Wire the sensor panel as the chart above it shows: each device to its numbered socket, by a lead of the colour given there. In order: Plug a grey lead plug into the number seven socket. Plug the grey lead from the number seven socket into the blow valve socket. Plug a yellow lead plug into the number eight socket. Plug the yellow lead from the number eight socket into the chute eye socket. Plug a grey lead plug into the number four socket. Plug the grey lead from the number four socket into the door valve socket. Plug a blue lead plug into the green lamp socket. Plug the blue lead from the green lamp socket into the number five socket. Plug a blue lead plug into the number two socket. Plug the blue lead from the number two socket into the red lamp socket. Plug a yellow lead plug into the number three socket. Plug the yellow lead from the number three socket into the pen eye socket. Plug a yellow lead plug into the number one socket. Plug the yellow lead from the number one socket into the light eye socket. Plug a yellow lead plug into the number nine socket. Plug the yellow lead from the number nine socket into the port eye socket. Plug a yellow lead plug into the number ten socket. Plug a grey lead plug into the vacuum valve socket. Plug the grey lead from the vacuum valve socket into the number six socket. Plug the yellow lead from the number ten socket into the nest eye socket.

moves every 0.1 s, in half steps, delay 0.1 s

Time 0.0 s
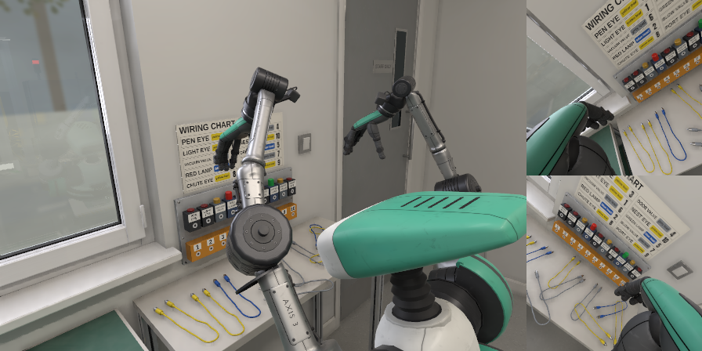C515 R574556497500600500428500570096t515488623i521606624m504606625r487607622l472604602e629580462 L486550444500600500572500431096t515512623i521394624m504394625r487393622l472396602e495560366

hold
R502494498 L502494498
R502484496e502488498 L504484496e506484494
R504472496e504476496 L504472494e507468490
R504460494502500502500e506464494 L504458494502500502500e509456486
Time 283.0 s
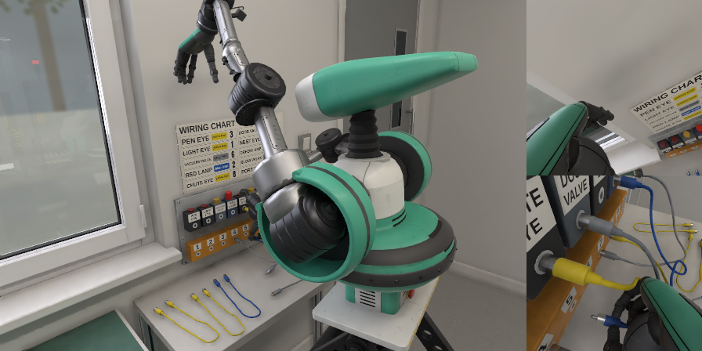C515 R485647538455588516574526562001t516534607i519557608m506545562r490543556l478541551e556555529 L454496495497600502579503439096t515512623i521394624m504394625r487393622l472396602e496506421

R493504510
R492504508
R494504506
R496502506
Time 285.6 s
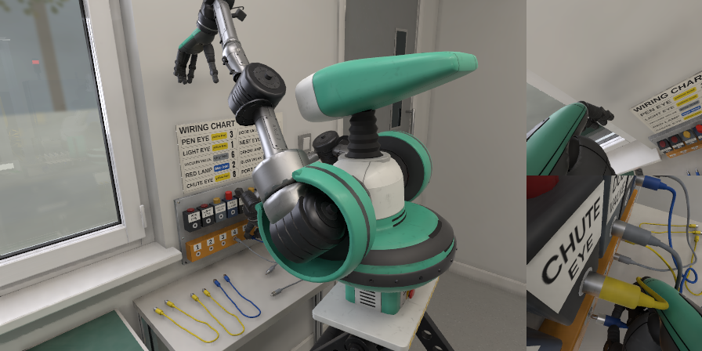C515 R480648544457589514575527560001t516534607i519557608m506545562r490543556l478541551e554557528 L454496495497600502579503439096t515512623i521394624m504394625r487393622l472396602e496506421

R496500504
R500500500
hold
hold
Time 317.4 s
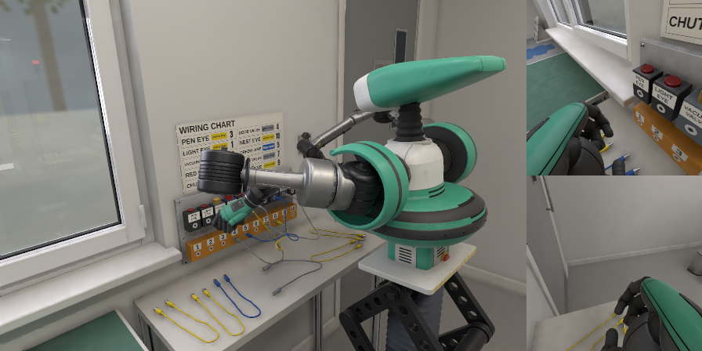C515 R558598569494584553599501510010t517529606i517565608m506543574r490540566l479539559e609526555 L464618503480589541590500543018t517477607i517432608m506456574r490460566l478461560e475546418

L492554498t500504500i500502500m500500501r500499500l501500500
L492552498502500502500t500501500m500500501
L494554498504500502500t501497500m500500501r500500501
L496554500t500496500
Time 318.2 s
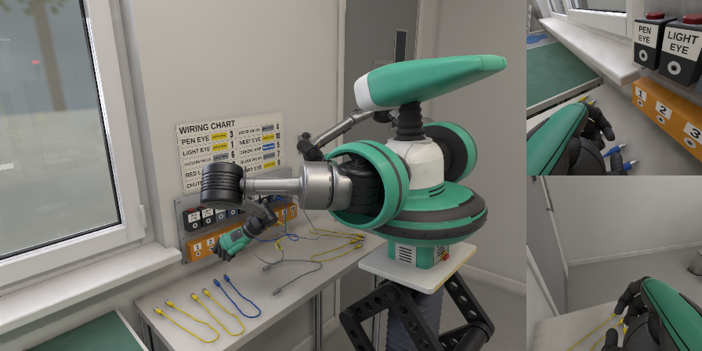C515 R558598569494584553599501510010t517529606i517565608m506543574r490540566l479539559e609526555 L461642503478587545590500543005t518469605i519440606m506457573r490460565l479461559e474555424

L494554502502502502500l500500501
L496552504504502502500e503522526
L496548504
L496542504
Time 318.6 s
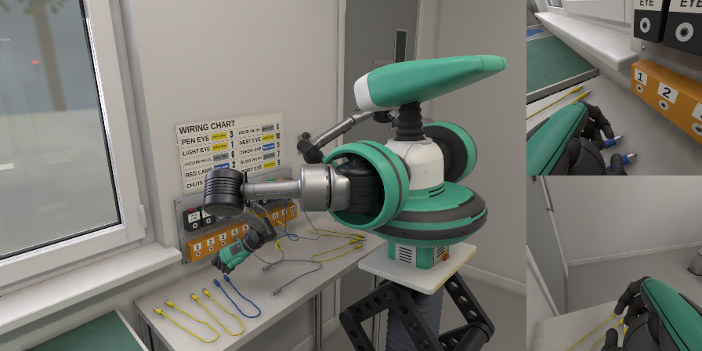C515 R558598569494584553599501510010t517529606i517565608m506543574r490540566l479539559e609526555 L460653504478585547591500542011t517472606i518434608m506457574r490460566l479461560e474560429

L498534506
L498528506
L498520506
L498512504
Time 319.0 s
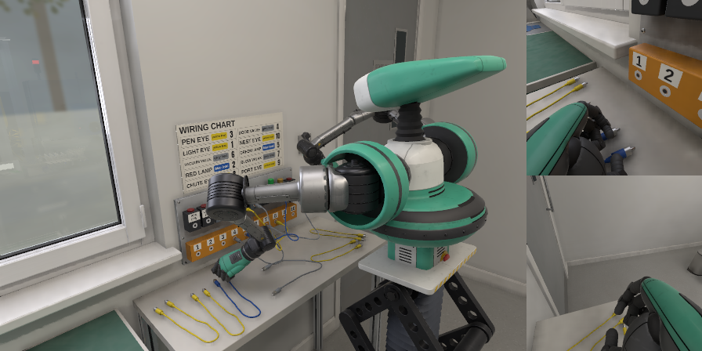C515 R558598569494584553599501510010t517529606i517565608m506543574r490540566l479539559e609526555 L459661505478585548591500542011t517472606i518434608m506457574r490460567l479461560e475565433

L498504504
hold
L502500500
hold
hold
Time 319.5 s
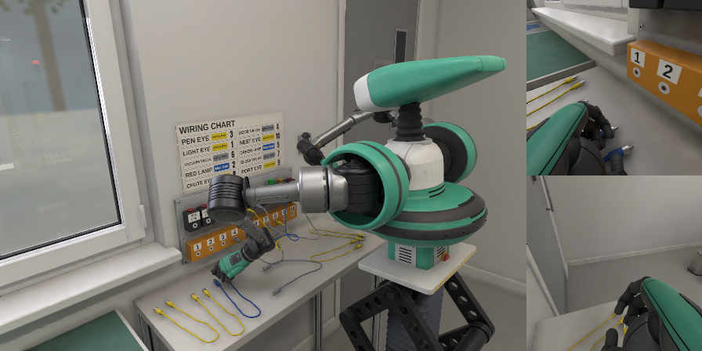C515 R558598569494584553599501510010t517529606i517565608m506543574r490540566l479539559e609526555 L459662506478585548591500542011t517472606i518434608m506457574r490460567l479461560e475566434

hold
L500500500
L500502500
L500504500
L502504502500498500500
L502506502
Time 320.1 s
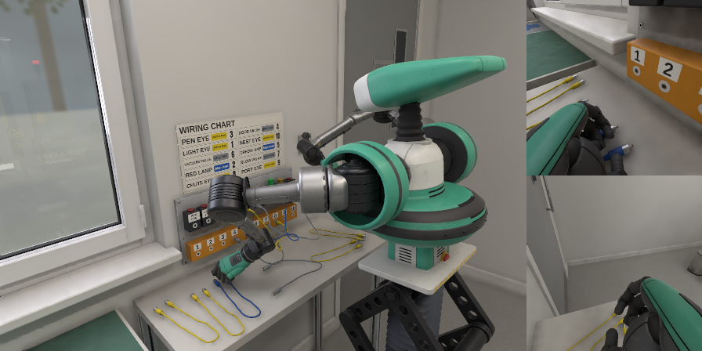C515 R558598569494584553599501510010t517529606i517565608m506543574r490540566l479539559e609526555 L459662506478585547591500542011t517472606i518434608m506457574r490460567l479461560e476566434

L502508502
L500510502
L500512500
L500512498
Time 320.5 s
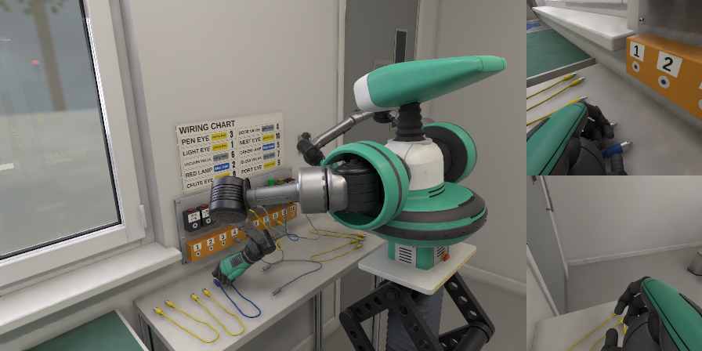C515 R558598569494584553599501510010t517529606i517565608m506543574r490540566l479539559e609526555 L459664506478585547590500543011t517472606i518434608m506457574r490460567l479461560e476567435

L500512498
L500510500
L500508500
L502508500
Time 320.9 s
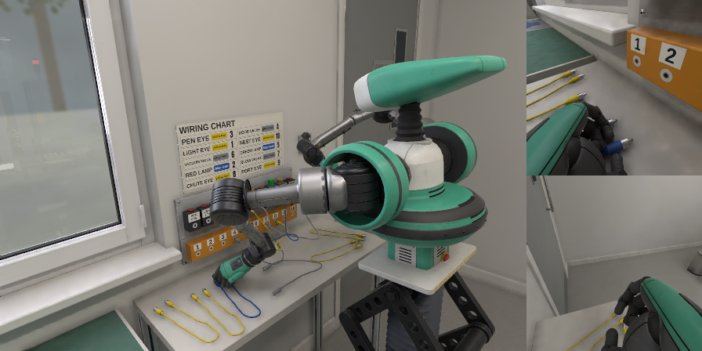C515 R558598569494584553599501510010t517529606i517565608m506543574r490540566l479539559e609526555 L459667506478585547590500543011t517472606i518434607m506457574r490460567l479461560e476569436

L500498500
hold
hold
hold
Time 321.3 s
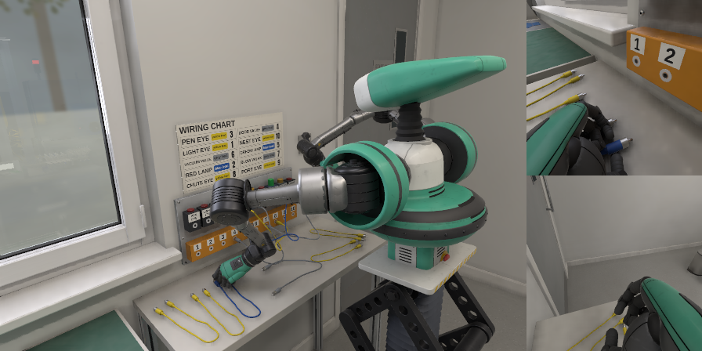C515 R558598569494584553599501510010t517529606i517565608m506543574r490540566l479539559e609526555 L459667506478585547590500543011t517472606i518434608m506457574r490460567l479461560e476569436

hold
hold
hold
hold
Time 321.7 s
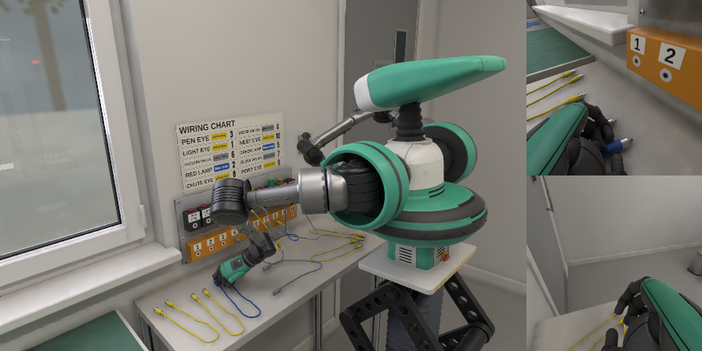C515 R558598569494584553599501510010t517529606i517565608m506543574r490540566l479539559e609526555 L459667506478585547590500543011t517472606i518434608m506457574r490460567l479461560e476569436

L502500502
L504500502
L506500502
L508500502
L508502502
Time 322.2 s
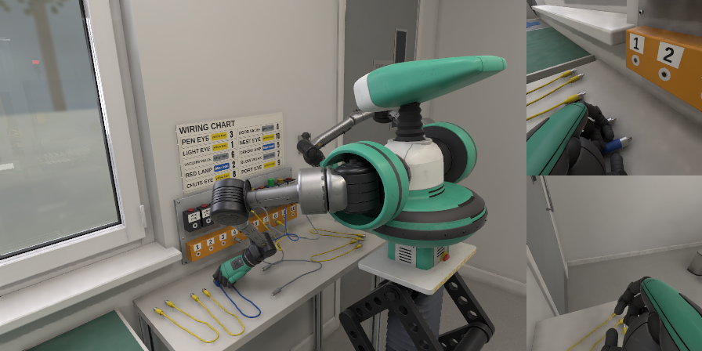C515 R558598569494584553599501510010t517529606i517565608m506543574r490540566l479539559e609526555 L459667507478585547590500543011t517472606i518434608m506457574r490460567l479461560e476569437

L506504500
L506506500
L506506502
L506506502
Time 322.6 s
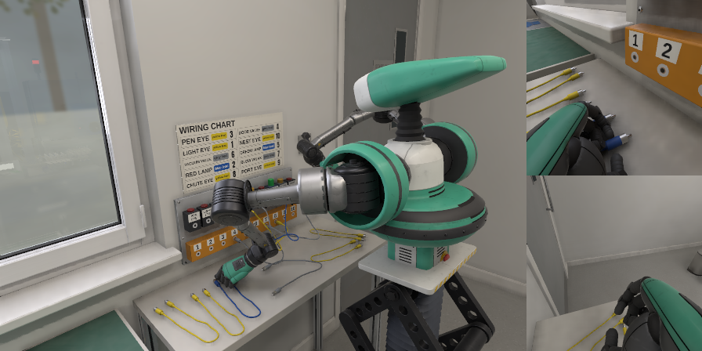C515 R558598569494584553599501510010t517529606i517565608m506543574r490540566l479539559e609526555 L461668507478585547590500543012t517472606i518434608m506457574r490460567l479461560e477570438

L504506502
L504506502
hold
L500500500
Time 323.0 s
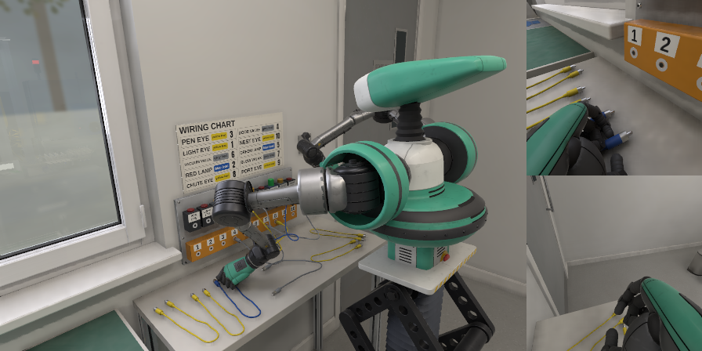C515 R558598569494584553599501510010t517529606i517565608m506543574r490540566l479539559e609526555 L462669508478585547590500543011t517472606i518434608m506457574r490460567l479461560e477571439

hold
hold
hold
L500500500
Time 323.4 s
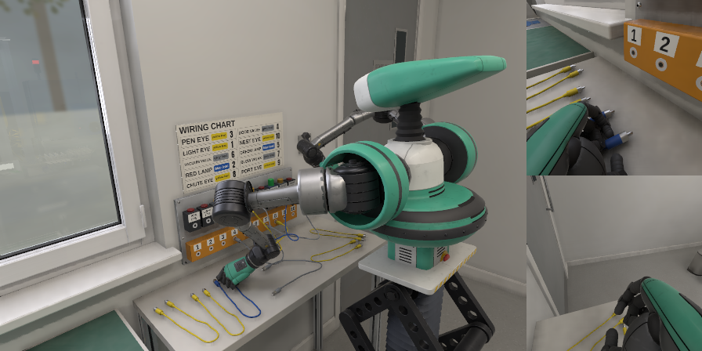C515 R558598569494584553599501510010t517529606i517565608m506543574r490540566l479539559e609526555 L462669508478585547590500543011t517472606i518434608m506457574r490460567l479461560e477571439

hold
Lt500498500i500502500
Lt500495500i500505500
hold
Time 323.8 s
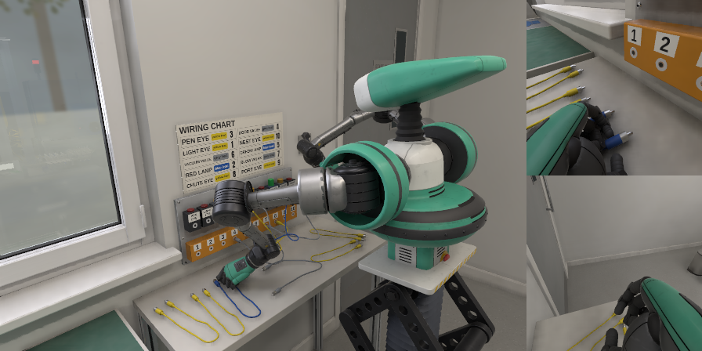C515 R558598569494584553599501510010t517529606i517565608m506543574r490540566l479539559e609526555 L462669508478585547590500543011t517472606i518434608m506457574r490460567l479461560e477571439

L500500498i500499500
Li500498500
L500500498t500499500
L498500498t500498500
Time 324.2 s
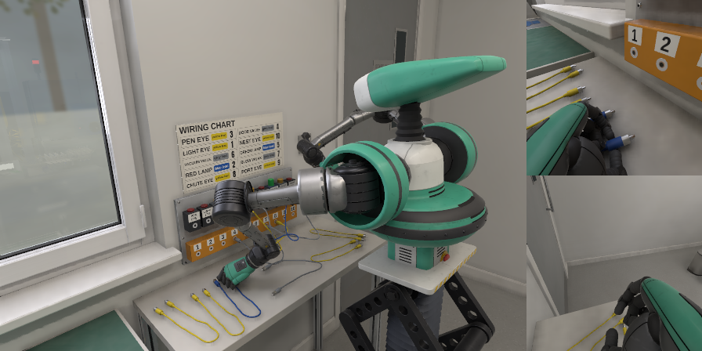C515 R558598569494584553599501510010t517529606i517565608m506543574r490540566l479539559e609526555 L462669507478585547590500543006t517467606i518436608m506457574r490460567l479461560e477571438

Lt500497500
L498500498
hold
hold
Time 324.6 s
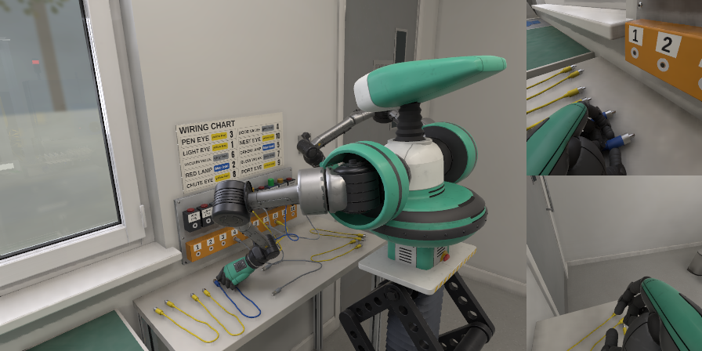C515 R558598569494584553599501510010t517529606i517565608m506543574r490540566l479539559e609526555 L462669507478585547590500543003t517464606i518435608m506457574r490460567l479461560e477571438

Lt500499500
Lt500503500i500501500
Lt500501499i500503499m500500499r500500498l500500499
Lm500500497r500500497l500500497
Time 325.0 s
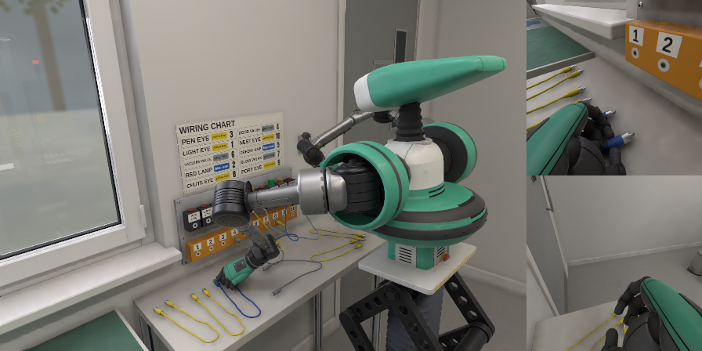C515 R558598569494584553599501510010t517529606i517565608m506543574r490540566l479539559e609526555 L462669507478585547590500543003t517464606i518436608m506457574r490460567l479461560e477571438

Lt500499499i500503499l501500497
Lm500500497r500500497
Lt500498499i500502499m500500497r500500497l501499498
Lt500497499i500502499m500500497l500500498
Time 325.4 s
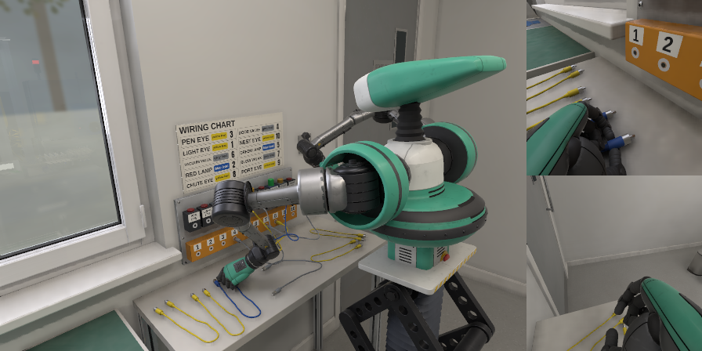C515 R558598569494584553599501510010t517529606i517565608m506543574r490540566l479539559e609526555 L462669507478585547590500543003t517465605i518438607m506457571r490460563l479461557e477571438

Li500503499m500500497r500500497l500500498
Lm500500497r500500497l500500498
Lt501497499m500500497l500499498
Li501503499m500500497r500499497l500499498
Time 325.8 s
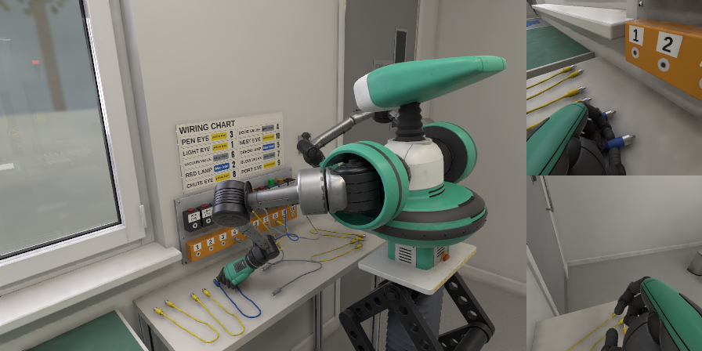C515 R558598569494584553599501510010t517529606i517565608m506543574r490540566l479539559e609526555 L462669507478585547590500543001t517464605i518439607m506457567r490460560l479461554e477571438

hold
L500498500t501496498i501504498m500499498l500499499
L500492500t501494497i501506497r499499499l500499499
L500482498t501493497i501507497
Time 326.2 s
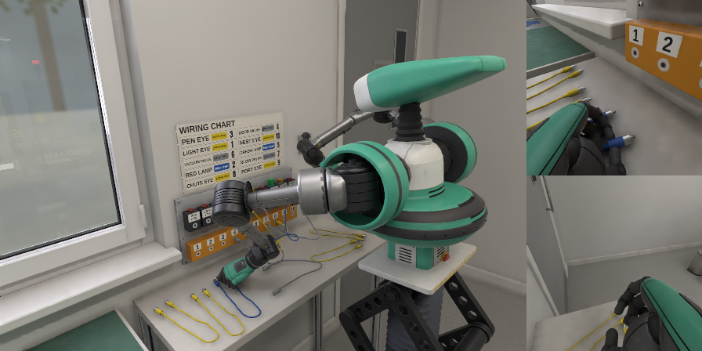C515 R558598569494584553599501510010t517529606i517565608m506543574r490540566l479539559e609526555 L462669507478585547590500543001t518464605i519439607m507456564r491459557l479460552e477571438

L500474498m500499499r499499499l500499499
L500468500t501493497i501507497r500499499
L498464502502492496500t500492497
L492460506503484490500i501508497r500499499
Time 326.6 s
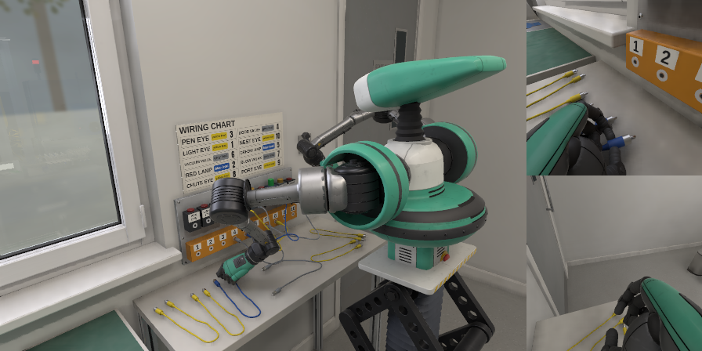C515 R558598569494584553599501510010t517529606i517565608m506543574r490540566l479539559e609526555 L462664507478585547590500543001t518463605i519440607m506455563r490458556l478458551e476568436

L485462509503480486500
L479464513505480486500
L475466515505480486500
L475464517505480486500
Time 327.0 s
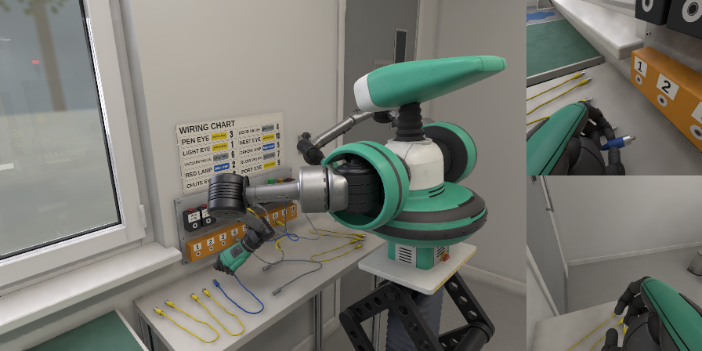C515 R558598569494584553599501510010t517529606i517565608m506543574r490540566l479539559e609526555 L459656508479586547583491554001t517463605i518440608m506455563r490457556l478458551e475564434

L477466517503484488500
L481470517500490492500
L485478515500494496500
L489484511
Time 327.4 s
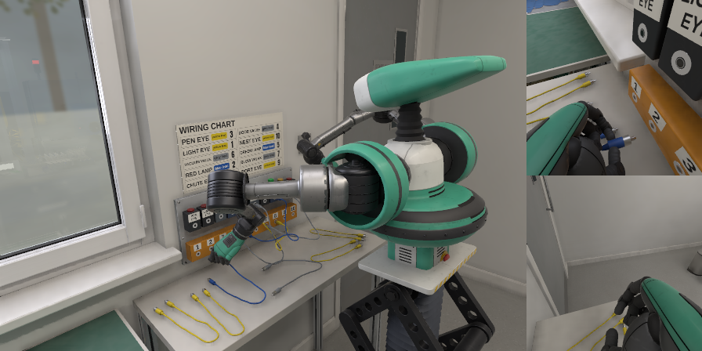C515 R558598569494584553599501510010t517529606i517565608m506543574r490540566l479539559e609526555 L454649512481587546575483563001t517463605i518440608m506455563r490457556l478458551e475562434

L494490506
hold
hold
hold
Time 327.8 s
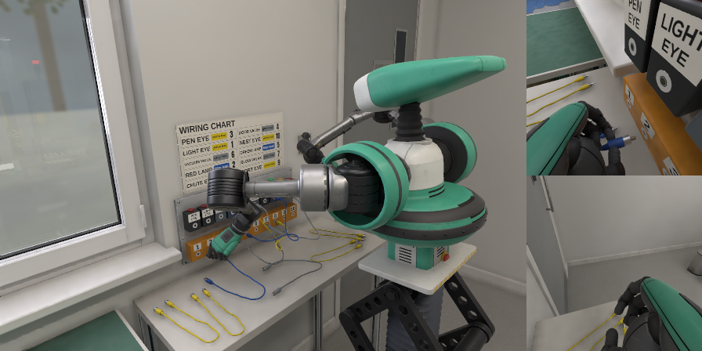C515 R558598569494584553599501510010t517529606i517565608m506543574r490540566l479539559e609526555 L452647514481587546575482564001t517463605i518440608m506455563r490457556l478458551e475561435

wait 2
L500500500
hold
L500500502500498500500
L500500504
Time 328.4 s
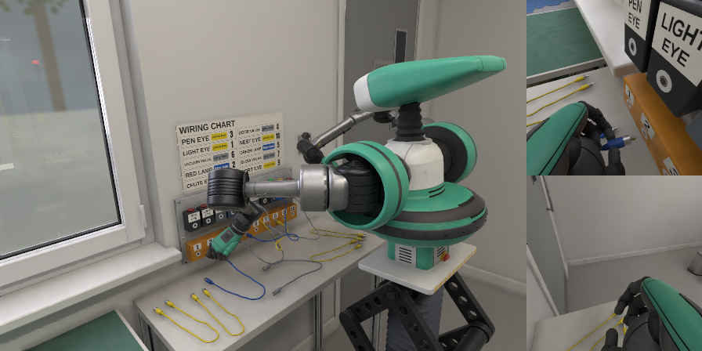C515 R558598569494584553599501510010t517529606i517565608m506543574r490540566l479539559e609526555 L452647514480587546574482564001t517463605i518440608m506455563r490457556l478458551e475561435

L498500504500498500500
L496500504500496500500
L496500504
L496498504500496500500
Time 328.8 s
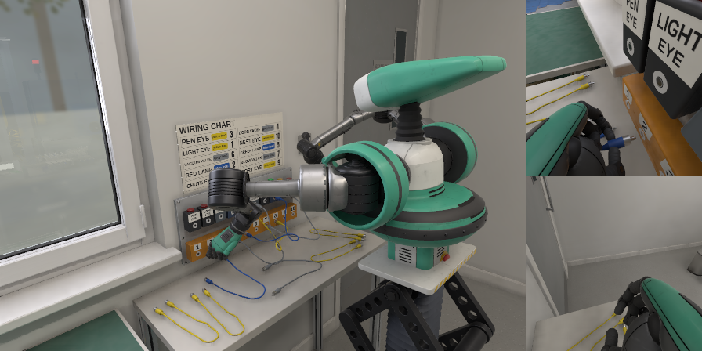C515 R558598569494584553599501510010t517529606i517565608m506543574r490540566l479539559e609526555 L451647514479587546573482566001t517463605i518440608m506455563r490457556l478458551e476561436

L498498504500496500500
L498500504
L496500504
L496500504
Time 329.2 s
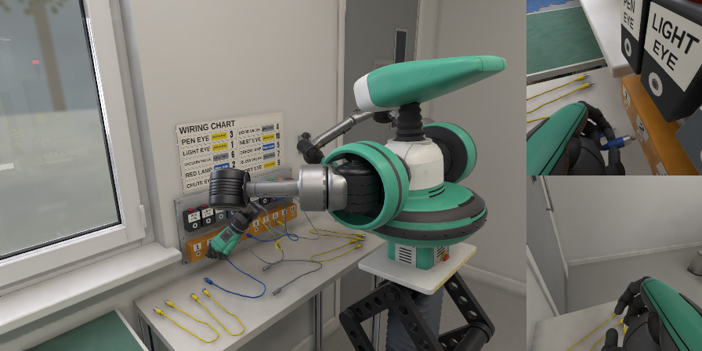C515 R558598569494584553599501510010t517529606i517565608m506543574r490540566l479539559e609526555 L451647515478587545572482568001t517463605i518440608m506455563r490457556l478458551e476562437

L498500506
L498500506
L496498504
L496498502
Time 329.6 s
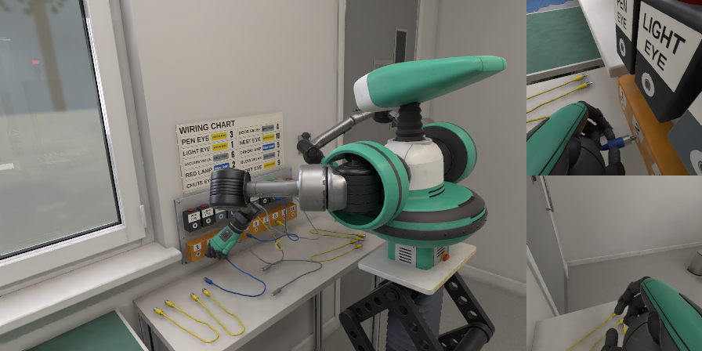C515 R558598569494584553599501510010t517529606i517565608m506543574r490540566l479539559e609526555 L450648516479587545572482568001t517463605i518440608m506455563r490457556l478458551e476562438

Lt502492497i502509495
L500500500t503491496i502510494
hold
L500500500t502490495
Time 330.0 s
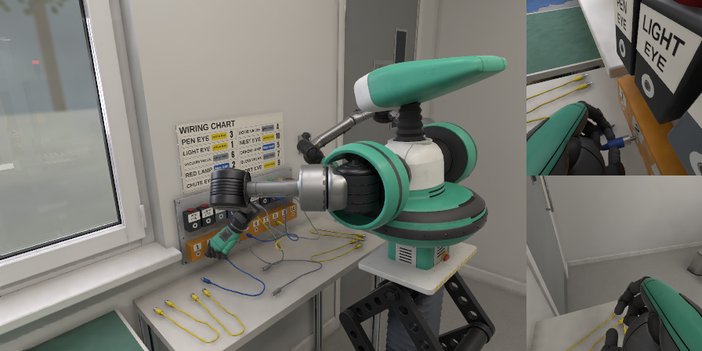C515 R558598569494584553599501510010t517529606i517565608m506543574r490540566l479539559e609526555 L450647516479586545572482568001t517463606i518440607m506455563r490457556l478458551e476562438

hold
hold
hold
hold
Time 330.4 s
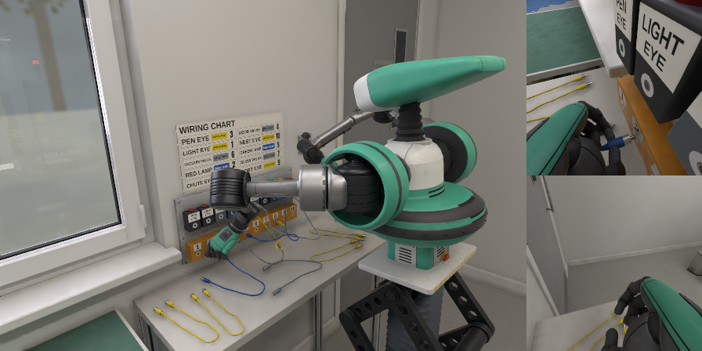C515 R558598569494584553599501510010t517529606i517565608m506543574r490540566l479539559e609526555 L450647516478587545572482568000t518463605i518440607m506455563r490457556l478458551e476562438

hold
hold
hold
hold
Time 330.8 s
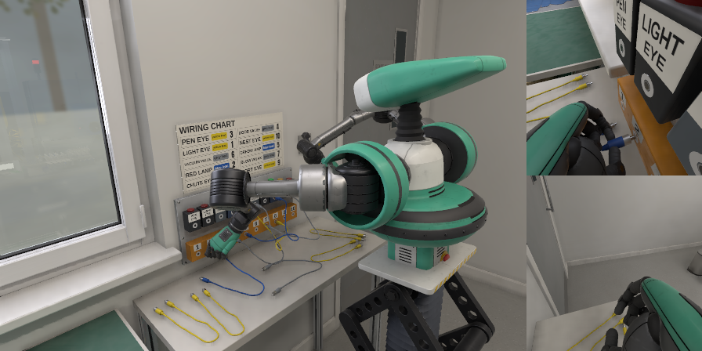C515 R558598569494584553599501510010t517529606i517565608m506543574r490540566l479539559e609526555 L450647516478587545572482568000t518463605i518440607m506455563r490457556l478458551e476562438

hold
hold
hold
L500498500
hold
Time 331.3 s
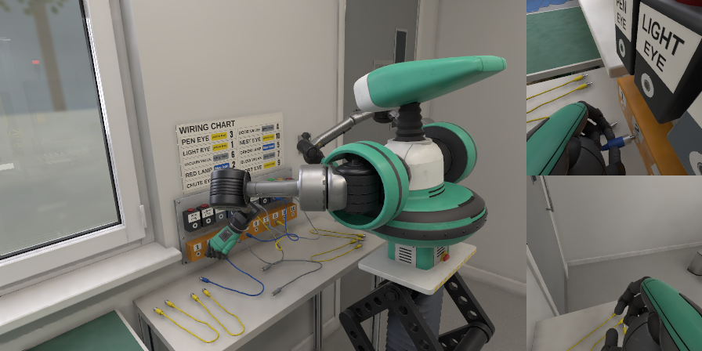C515 R558598569494584553599501510010t517529606i517565608m506543574r490540566l479539559e609526555 L450647516478587545572482568000t518463605i518440607m506455563r490457556l478458551e476562438

L500498502
L498500502
L498500502
L498500502
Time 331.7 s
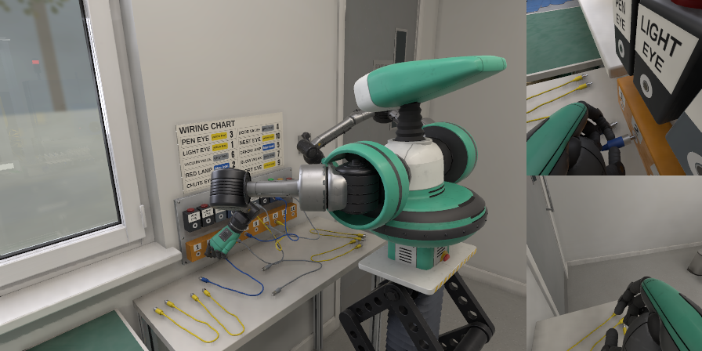C515 R558598569494584553599501510010t517529606i517565608m506543574r490540566l479539559e609526555 L450647517478587545572482568000t517463605i518440607m506455563r490457556l478458551e476562439

L496498504t502489495i502512494
Lt502488494i502512493
L500500500
hold
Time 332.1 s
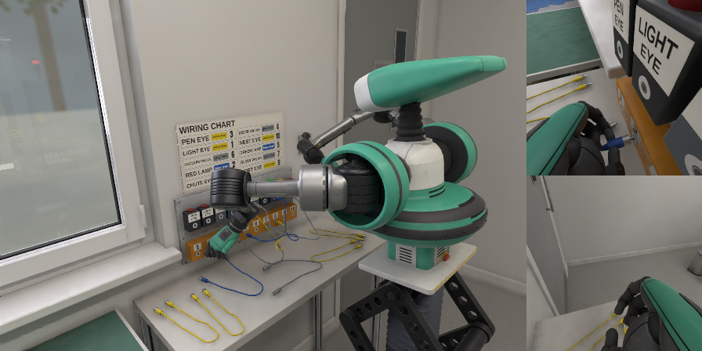C515 R558598569494584553599501510010t517529606i517565608m506543574r490540566l479539559e609526555 L449647517478586545572482568000t517463605i518440607m506455563r490457556l478458551e476562439

hold
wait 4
Lt503481489i504518489
L498500502t503480487i504519487
L496500504t504480487
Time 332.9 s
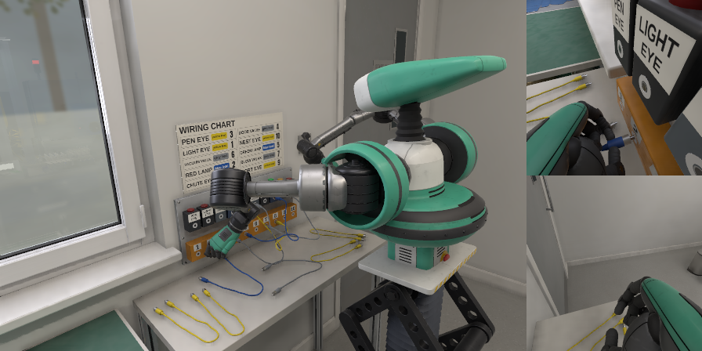C515 R558598569494584553599501510010t517529606i517565608m506543574r490540566l479539559e609526555 L450647517478587545572482568000t517462605i518440607m506455563r490457556l478458551e476562439

Li504520487
L496498506
hold
L494498508
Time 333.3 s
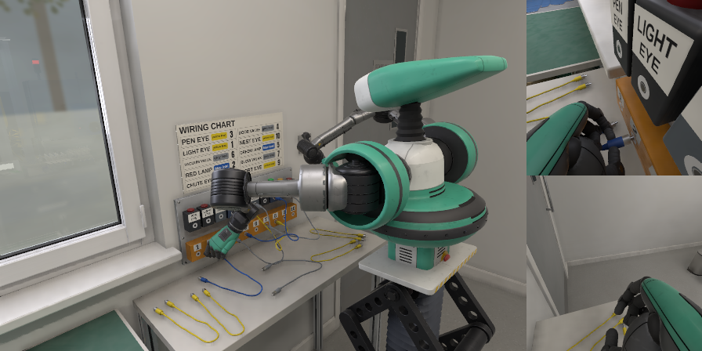C515 R558598569494584553599501510010t517529606i517565608m506543574r490540566l479539559e609526555 L449647517478587545571483568000t517462605i519440607m506455563r490457556l478458551e476562439

hold
L494498508
L493498510
L491498510
